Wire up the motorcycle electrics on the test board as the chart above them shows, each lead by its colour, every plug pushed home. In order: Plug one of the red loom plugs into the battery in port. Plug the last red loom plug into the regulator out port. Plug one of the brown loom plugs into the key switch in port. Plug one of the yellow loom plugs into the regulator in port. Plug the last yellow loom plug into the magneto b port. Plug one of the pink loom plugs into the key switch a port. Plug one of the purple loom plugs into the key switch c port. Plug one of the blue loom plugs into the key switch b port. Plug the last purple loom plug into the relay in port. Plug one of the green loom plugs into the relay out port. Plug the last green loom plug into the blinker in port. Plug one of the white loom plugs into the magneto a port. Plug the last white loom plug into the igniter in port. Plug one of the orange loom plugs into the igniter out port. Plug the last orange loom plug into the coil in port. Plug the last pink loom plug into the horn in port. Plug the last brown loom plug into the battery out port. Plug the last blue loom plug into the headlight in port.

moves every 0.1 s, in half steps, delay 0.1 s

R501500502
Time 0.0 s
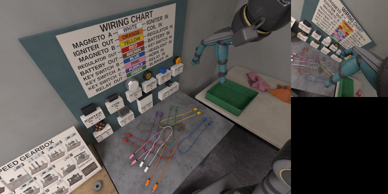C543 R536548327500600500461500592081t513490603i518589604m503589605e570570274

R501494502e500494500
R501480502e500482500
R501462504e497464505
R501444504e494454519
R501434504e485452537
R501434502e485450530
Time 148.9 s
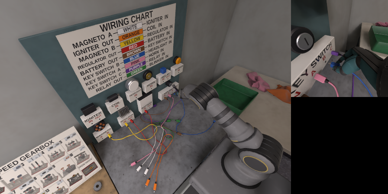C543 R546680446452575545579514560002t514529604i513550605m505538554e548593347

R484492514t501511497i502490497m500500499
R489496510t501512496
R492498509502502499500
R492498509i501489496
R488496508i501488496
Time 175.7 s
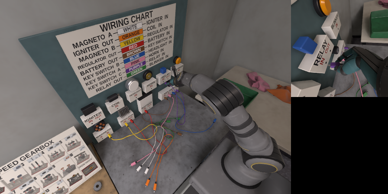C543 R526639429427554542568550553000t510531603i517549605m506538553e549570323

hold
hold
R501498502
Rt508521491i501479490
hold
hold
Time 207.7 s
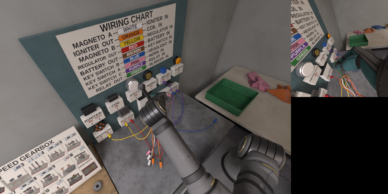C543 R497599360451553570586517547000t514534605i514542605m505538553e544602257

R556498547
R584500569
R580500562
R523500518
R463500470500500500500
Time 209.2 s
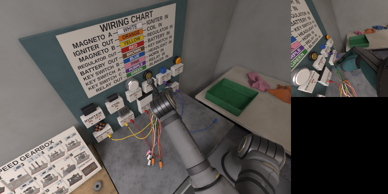C543 R504599365451553569586518547000t514534605i514542605m505538553e544600257

R480500485
R538498532
R566498554
R558498548
R520500516
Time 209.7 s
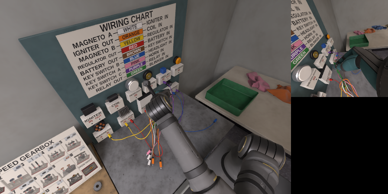C543 R504599365451553569586518547000t514534605i514542605m505538553e544601257

R486500490
R475500481
hold
hold
hold
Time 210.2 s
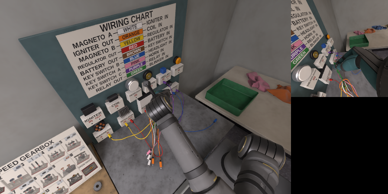C543 R503599364451553569586518547000t514534605i514542605m505538553e544601257

hold
R497500499496504506500
R497498497489508512500
R493498492484514520500
R492498488478518528500
R487498481471524535500
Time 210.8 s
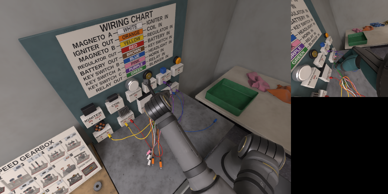C543 R502599363451553569587524543000t514534605i514542605m505538553e543600258

R485498473465526541500
R481498468460530545500
R479498463459530547500
R475498458457532548500
R474498452456532546500
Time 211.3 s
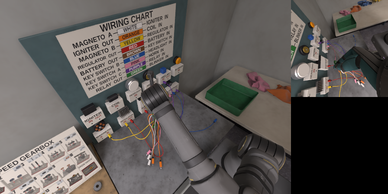C543 R498599357448554566581555518000t514534605i514542605m505538553e543594262

R472498446454532545500
R470498442453532543500
R467498437453532543500
R464498430453532543500
R460498423451530542500
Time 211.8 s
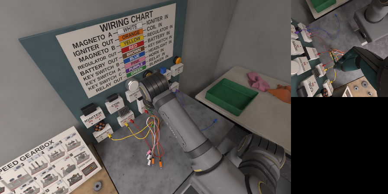C543 R492599346445557561559578481000t513535605i514542605m505538553e544587265

R458496417450530540500i506471482
R453496410449530538500
R453494408452528535500
R453492410457524529500
R460488416462520525500
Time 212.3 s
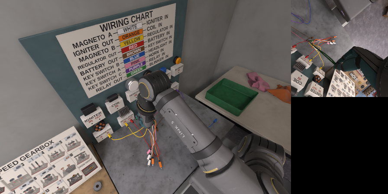C543 R483599329441560555529578445000t513535605i514542605m505538553e548583264

R467486433470514518500
R475488449479510513500
R486492469
R493494485
hold
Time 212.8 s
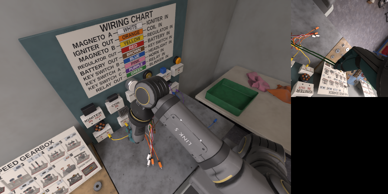C543 R476597315439562549512569428000t513535605i514542605m505538553e551582262

R500498500498498501500
R501498502
hold
hold
hold
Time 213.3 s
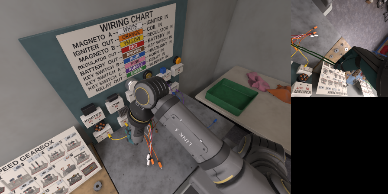C543 R475597314439563548512568428000t513535605i514542605m505538553e551581262

hold
hold
hold
hold
hold
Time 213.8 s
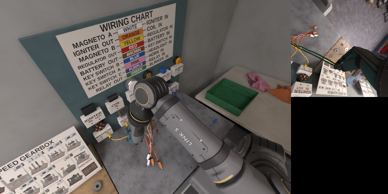C543 R475597314439563548513568428000t513535605i514542605m505538553e551581263

hold
hold
hold
hold
hold
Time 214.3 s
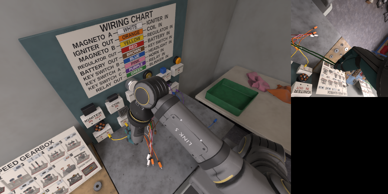C543 R475597314439563548513568428000t513535605i514542605m505538553e551581262

hold
hold
hold
hold
hold
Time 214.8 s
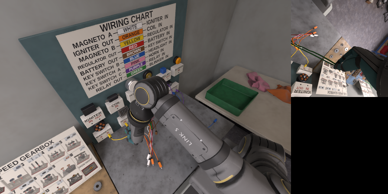C543 R475597314439563548513568428000t513535605i514542605m505538553e551581262

hold
hold
hold
hold
hold
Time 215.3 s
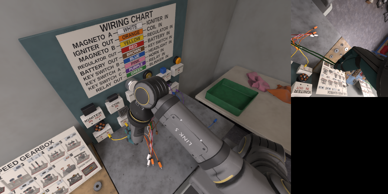C543 R475597314439563548513568428000t513535605i514542605m505538553e551581262

hold
hold
hold
hold
hold
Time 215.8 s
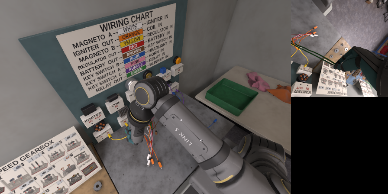C543 R475597314439563548513568428000t513535605i514542605m505538553e551581262

hold
hold
hold
hold
hold
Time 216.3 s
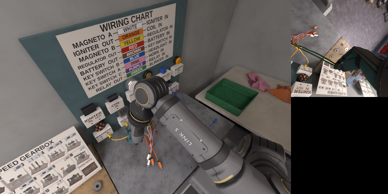C543 R475597314439563548513568428000t513535605i514542605m505538553e551581262

hold
hold
hold
hold
hold
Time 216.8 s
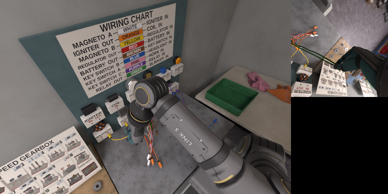C543 R475597314439563548513568428000t513535605i514542605m505538553e551581262

hold
hold
hold
hold
hold
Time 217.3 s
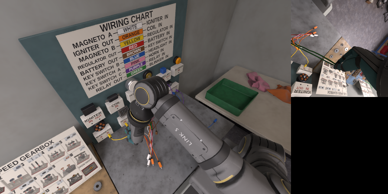C543 R475597314439563548513568428000t513535605i514542605m505538553e551581262

hold
hold
R502498499
R497496492497502503500
R492492482493504504500
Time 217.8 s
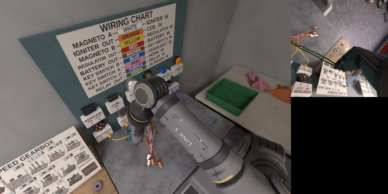C543 R475597314439563548513568428000t513535605i514542605m505538553e551581262

R486488471489506506500
R482486464487506506500
R480484458487506506500
R479484454487506506500
R479484456487506506500
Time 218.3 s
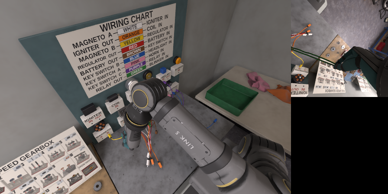C543 R473595309438563546508564423000t513535605i514542605m505538553e552581262

R480484458487504506500
R484484463489504506500
R488486470
R492492482494502502500
R497496491
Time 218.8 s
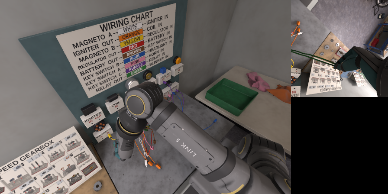C543 R468593300437564544503558419000t513535605i514542605m505538553e553581262

hold
hold
hold
hold
hold
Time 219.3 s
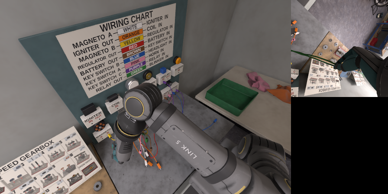C543 R468592299437565543502557418000t513535605i514542605m505538553e553581262

hold
hold
hold
hold
hold
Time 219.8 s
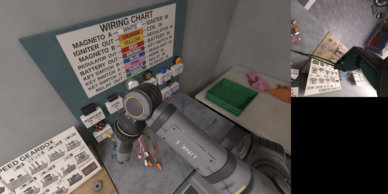C543 R468592299437565543502557418000t513535605i514542605m505538553e553580262

hold
hold
hold
hold
hold
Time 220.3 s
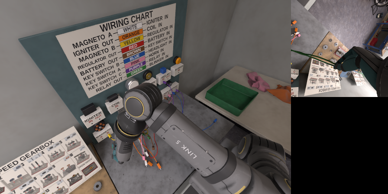C543 R468592299437565543502557418000t513535605i514542605m505538553e553581262

hold
hold
hold
hold
hold
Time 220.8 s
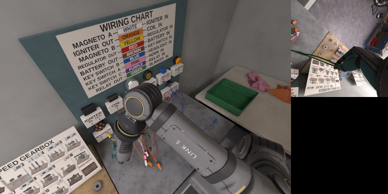C543 R468592299437565543502557418000t513535605i514542605m505538553e553581262

hold
hold
hold
hold
hold
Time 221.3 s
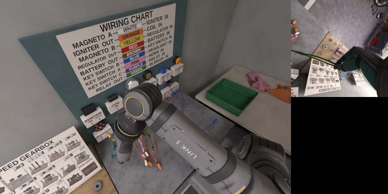C543 R468592299437565543502557418000t513535605i514542605m505538553e553581262

hold
hold
hold
hold
hold
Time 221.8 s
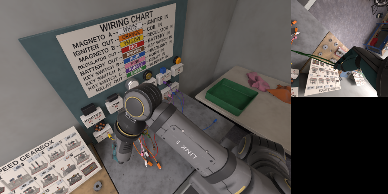C543 R468592299437565543502557418000t513535605i514542605m505538553e553581262

hold
hold
hold
hold
hold
